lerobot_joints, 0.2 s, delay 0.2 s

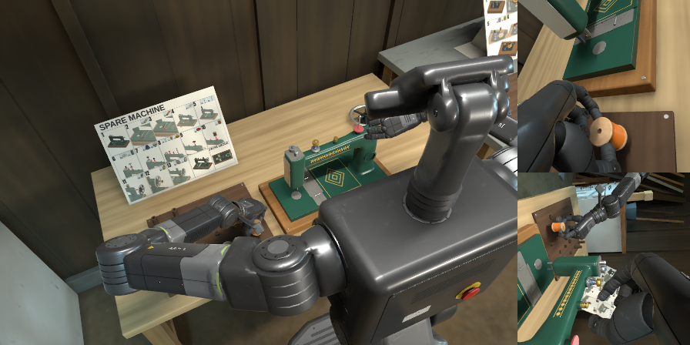R joints 7 62 -7 121 -74 53 85, 399 -212 281, 66 32 -68, -27 95 18, 10, tips 15 29 124, 15 64 125, 6 43 75, -10 40 66, -22 39 59. L joints 65 54 -104 106 59 -25 9, 394 166 53, 0 0 -100, -57 82 0, 17, tips 17 -24 107, 17 -67 108, 6 -45 63, -10 -42 56, -22 -42 51. Torso joints 375. Base. Camera -245 318 1036, 64 -18 -75, -36 -93 -8
{"right_j1.pos": 7.3, "right_j2.pos": 62.1, "right_j3.pos": -6.8, "right_j4.pos": 121.4, "right_j5.pos": -73.7, "right_j6.pos": 52.7, "right_j7.pos": 84.7, "right_grip.pos": 10, "right_thumb_x.pos": 14.8, "right_thumb_y.pos": 29.2, "right_thumb_z.pos": 124.4, "right_index_x.pos": 15.3, "right_index_y.pos": 64.5, "right_index_z.pos": 125.3, "right_middle_x.pos": 6.3, "right_middle_y.pos": 43.4, "right_middle_z.pos": 74.6, "right_ring_x.pos": -9.8, "right_ring_y.pos": 39.9, "right_ring_z.pos": 65.8, "right_little_x.pos": -21.7, "right_little_y.pos": 39.3, "right_little_z.pos": 59.3, "left_j1.pos": 65.4, "left_j2.pos": 54.5, "left_j3.pos": -104.0, "left_j4.pos": 105.6, "left_j5.pos": 58.7, "left_j6.pos": -25.5, "left_j7.pos": 8.7, "left_grip.pos": 17, "left_thumb_x.pos": 17.1, "left_thumb_y.pos": -24.3, "left_thumb_z.pos": 106.9, "left_index_x.pos": 17.1, "left_index_y.pos": -67.4, "left_index_z.pos": 108.3, "left_middle_x.pos": 6.1, "left_middle_y.pos": -44.8, "left_middle_z.pos": 63.1, "left_ring_x.pos": -9.9, "left_ring_y.pos": -42.2, "left_ring_z.pos": 56.1, "left_little_x.pos": -21.6, "left_little_y.pos": -41.8, "left_little_z.pos": 51.0, "t1.pos": 375.4, "forward.pos": 0.0, "left.pos": 0.0, "turn_left.pos": 0.0}

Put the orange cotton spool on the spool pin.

{"right_j1.pos": 7.3, "right_j2.pos": 62.1, "right_j3.pos": -6.8, "right_j4.pos": 121.4, "right_j5.pos": -73.7, "right_j6.pos": 52.7, "right_j7.pos": 84.8, "right_grip.pos": 10, "right_thumb_x.pos": 14.7, "right_thumb_y.pos": 29.6, "right_thumb_z.pos": 124.4, "right_index_x.pos": 14.8, "right_index_y.pos": 65.2, "right_index_z.pos": 125.9, "right_middle_x.pos": 6.2, "right_middle_y.pos": 43.3, "right_middle_z.pos": 74.6, "right_ring_x.pos": -9.8, "right_ring_y.pos": 40.2, "right_ring_z.pos": 65.1, "right_little_x.pos": -21.6, "right_little_y.pos": 39.3, "right_little_z.pos": 59.4, "left_j1.pos": 67.5, "left_j2.pos": 56.0, "left_j3.pos": -103.5, "left_j4.pos": 108.3, "left_j5.pos": 60.6, "left_j6.pos": -27.7, "left_j7.pos": 8.3, "left_grip.pos": 1, "left_thumb_x.pos": 16.8, "left_thumb_y.pos": -28.8, "left_thumb_z.pos": 105.4, "left_index_x.pos": 18.3, "left_index_y.pos": -61.3, "left_index_z.pos": 105.8, "left_middle_x.pos": 6.1, "left_middle_y.pos": -44.9, "left_middle_z.pos": 63.1, "left_ring_x.pos": -10.4, "left_ring_y.pos": -41.8, "left_ring_z.pos": 56.8, "left_little_x.pos": -21.1, "left_little_y.pos": -41.3, "left_little_z.pos": 51.2, "t1.pos": 375.4, "forward.pos": -0.1, "left.pos": 0.0, "turn_left.pos": 0.0}
